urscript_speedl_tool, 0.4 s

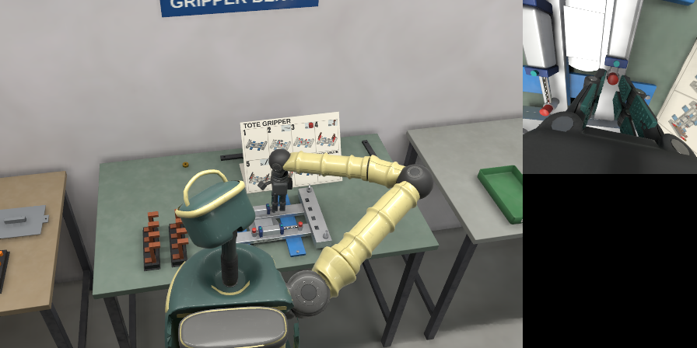R 90 1496 1431, 1 100 1, -5 -1 100, 24. Base. Camera 1568, 1 68 73, 100 -2 0

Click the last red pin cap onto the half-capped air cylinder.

speedl(in_tool([-0.088, 0.024, -0.062, 0.00, 0.00, -0.14]), a=5)
rq_move(200)
set_base([0.000, 0.000, 0.000])
